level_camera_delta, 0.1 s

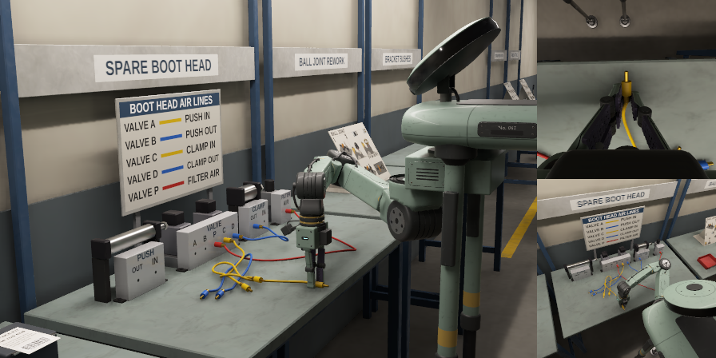R 104 558 1621, 1 100 -1, -49 0 -87, 14. Base. Camera 576, 0 18 98, 100 2 0

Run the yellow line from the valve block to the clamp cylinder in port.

R500500500500500500487 B500500500
